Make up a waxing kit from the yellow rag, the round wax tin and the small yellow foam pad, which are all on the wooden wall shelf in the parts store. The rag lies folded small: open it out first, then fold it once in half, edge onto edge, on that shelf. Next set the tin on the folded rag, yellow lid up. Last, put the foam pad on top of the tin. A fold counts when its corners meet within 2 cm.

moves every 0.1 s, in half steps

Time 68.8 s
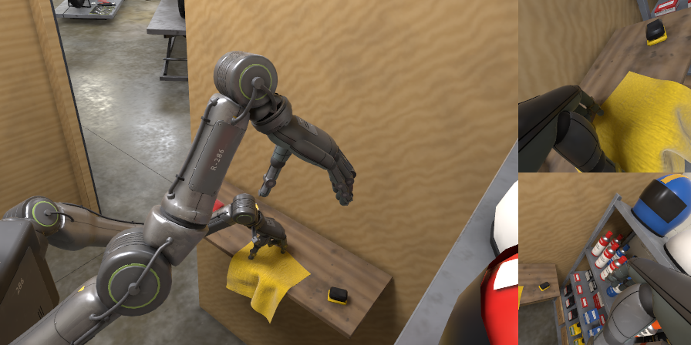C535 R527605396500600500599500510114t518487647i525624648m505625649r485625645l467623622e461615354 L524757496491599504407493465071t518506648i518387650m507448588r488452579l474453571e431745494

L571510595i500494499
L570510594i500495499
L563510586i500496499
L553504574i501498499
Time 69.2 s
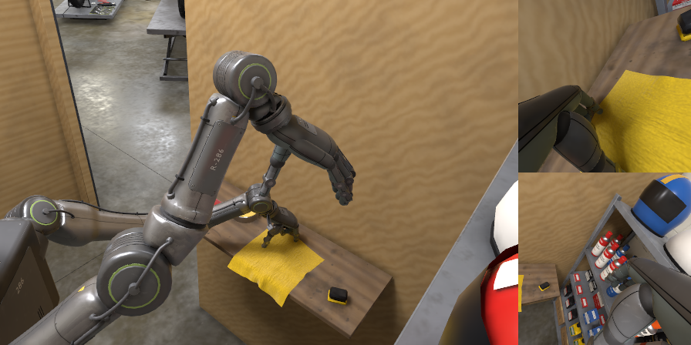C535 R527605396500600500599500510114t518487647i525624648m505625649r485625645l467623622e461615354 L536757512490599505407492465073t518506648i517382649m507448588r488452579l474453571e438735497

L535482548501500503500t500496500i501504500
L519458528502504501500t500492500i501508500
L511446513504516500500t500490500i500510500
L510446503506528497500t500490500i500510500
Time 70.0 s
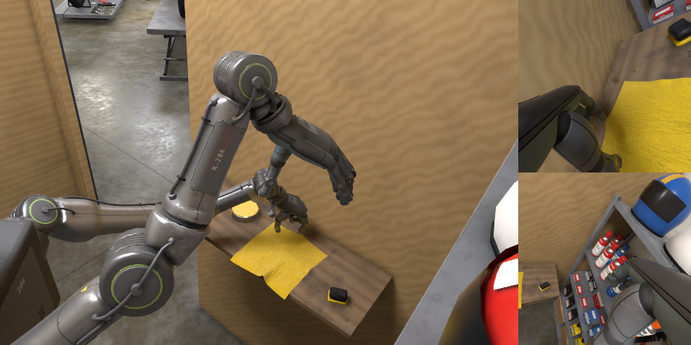C535 R527605395500600500599500510114t518487647i525624648m505625649r485625645l467623622e461615353 L543748518495599514401496491040t518485648i518405649m507448588r488452579l474453571e442725501

L515482501511544492500t500498500i500504500
L514480503510544494500t500498500
L512478502510544494500t500497499i500506499m500500499r500500499l501500499
L512478502510544494500t500500499i499500500m500499500r500501500l501500500
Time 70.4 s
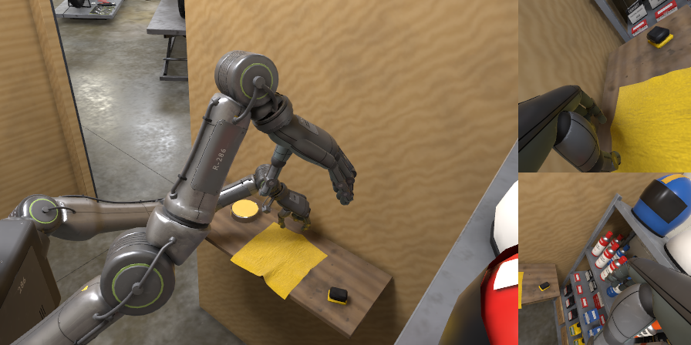C535 R528605396500600500599500510114t518487647i525624648m505625649r485625645l467623622e461615353 L546746520501598519401499512036t518482648i518408649m507448588r488452579l474453571e442722503

L513478500511544492500t500499500i500499500m500500501r500501500
L515480501511544492500m500500501r500500501
L514480503510544494500
L513480505510544494500
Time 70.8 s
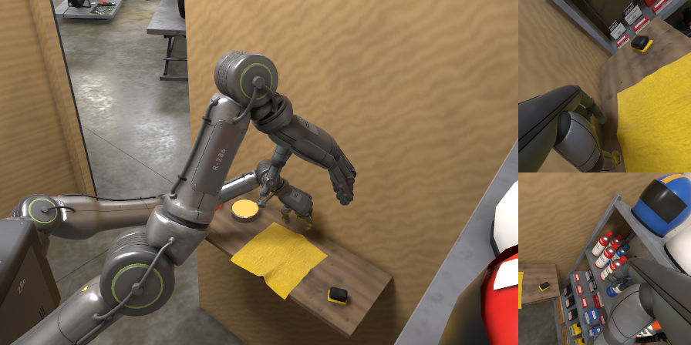C535 R527605396500600500599500510114t518487647i525624648m505625649r485625645l467623622e461615353 L550743521510596524408501538035t518481648i518408649m507448589r488452579l475453571e443719504

L514478503510544494500t500501500
L512480502510542494500r500500499
L511482501510538494500
L507484499507530495500
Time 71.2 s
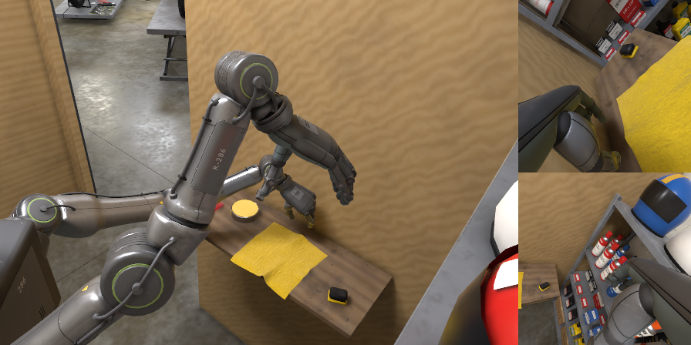C535 R527605396500600500599500510114t518487647i525624648m505625649r485625645l467623622e461615353 L552740522519595526418500558036t518482648i518407649m507448589r488452579l475453571e445713505

L503490499506520497500
hold
hold
hold
hold
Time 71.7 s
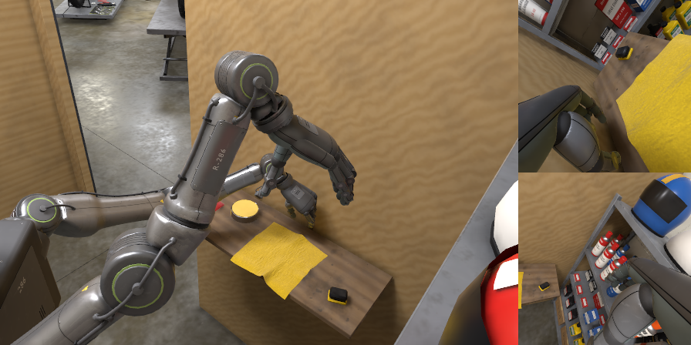C535 R527605396500600500599500510114t518487647i525624648m505625649r485625645l467623622e461615353 L553739522522594527422500563036t518482648i518407649m507448589r488452579l475453571e446712505

L495520493500502500500
L491546486500504500500
L489574483
L489582483500506500500
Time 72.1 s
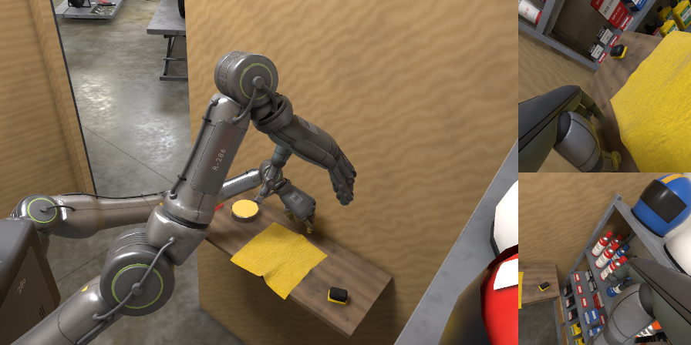C535 R527605396500600500599500510114t518487647i525624648m505625649r485625645l467623622e461615353 L552747520522594526424500564036t518482648i518407649m507448589r488452579l475453571e445715504

L490574485
L492558489
L493544492
L495534493
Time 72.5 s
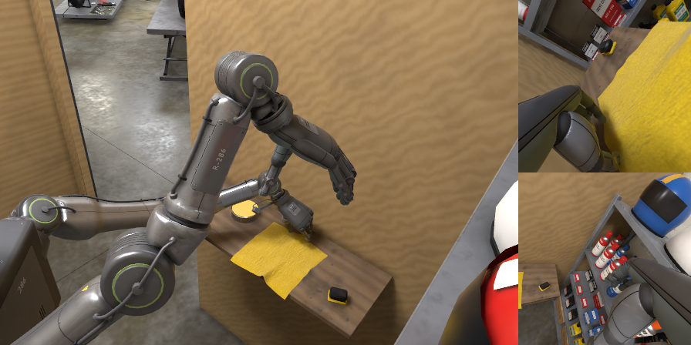C535 R527605396500600500599500510114t518487647i525624648m505625649r485625645l467623622e461615353 L552756519522594526425500566036t518482648i518407649m507448589r488452579l475453571e443721503

L496522495
hold
L496506498
Lt500499500
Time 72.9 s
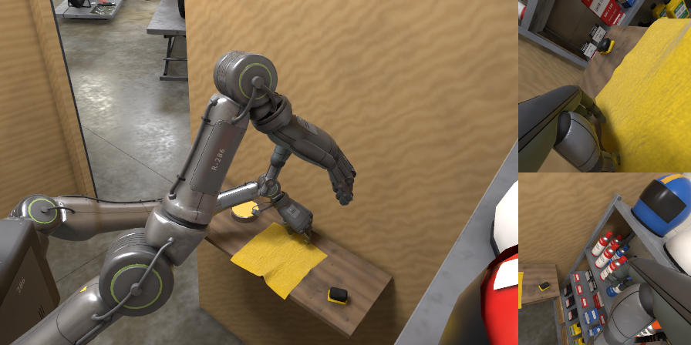C535 R527605396500600500599500510114t518487647i525624648m505625649r485625645l467623622e461615353 L552758519523594526425500566036t517482648i518408649m507448589r488452579l475453571e443722502

Li500499500
hold
Lt501498500i500501500
Lt501495500i500505500
Lt500491500i500509500
Lt500488500i500512500
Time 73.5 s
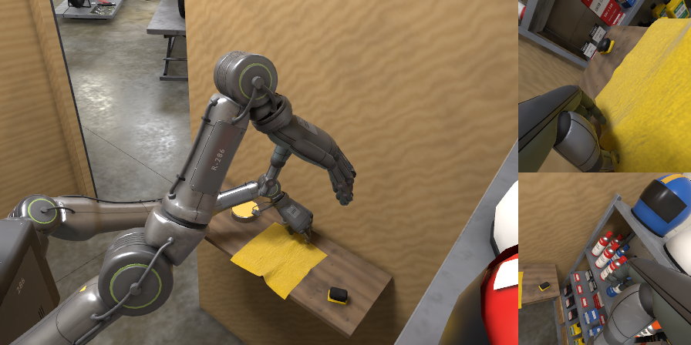C535 R527605396500600500599500510114t518487647i525624648m505625649r485625645l467623622e461615353 L552758519523594526425500566030t516478648i517411649m507448589r488452579l475453571e443722502

L496508500t501488500i500511500
Lt502495499i501506499m500500499
Lt503487497i503514497m500500497r500499497l500500497
L496506500t503479495i503522495m500500496r500500496
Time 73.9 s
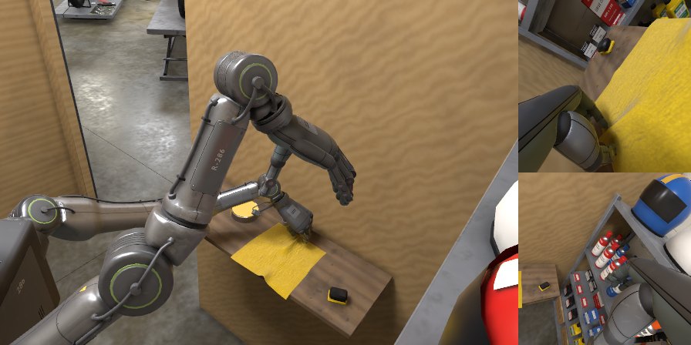C535 R527605396500600500599500510114t518487647i525624648m505625649r485625645l467623622e461615353 L552758519523594526425500566012t517465647i519422648m507448586r488452577l475453569e443722502

L496506500t503480495i503520495m500500496l501500497
L496506500t502487497i502514496m500500496r500500497l501499497
Lt501492498i501509498m500500496r500500497l501499497
L496504498i501508498m500500496r500500497l500500497
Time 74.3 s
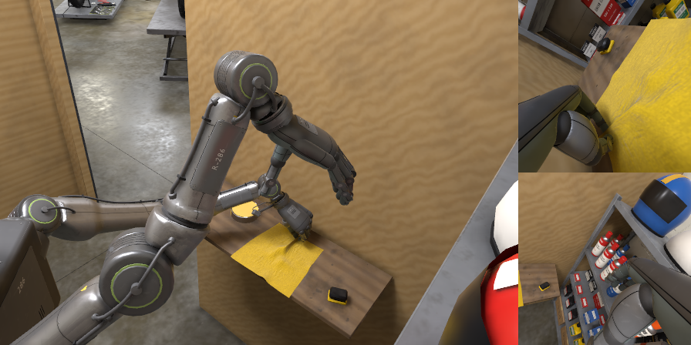C535 R527605396500600500599500510114t518487647i525624648m505625649r485625645l467623622e461615353 L552759519523594526425500566000t519454644i520435646m508448581r488452573l475452565e443722502

Lt501491497i501510497m500500496r500499497l500500497
L497506501t501489497i502511497m500500496r500499497
L497508501i502511496r500499497l500499497
Lt501487497i502512496m500499497r499499497
